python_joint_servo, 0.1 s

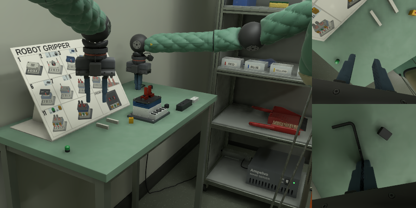R joints 63 3 -68 46 -123 84 102, 974 56 812, 0 0 -100, -89 -46 0, 3. L joints 93 80 -114 121 78 -71 14, 581 482 932, 0 0 -100, -49 -87 0, 35. Torso joints 776. Base. Camera -243 906 1224, 74 -59 -32, -61 -79 4
right.servo_j([1.102, 0.055, -1.184, 0.806, -2.150, 1.471, 1.782])
right.gripper.move(0.003)
left.servo_j([1.617, 1.394, -1.996, 2.108, 1.364, -1.238, 0.238])
left.gripper.move(0.035)
torso.move(0.776)
base.move(0.000, 0.000, 0.000)

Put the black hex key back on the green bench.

right.servo_j([1.103, 0.053, -1.185, 0.801, -2.150, 1.471, 1.780])
right.gripper.move(0.037)
base.move(0.000, 0.000, -0.001)
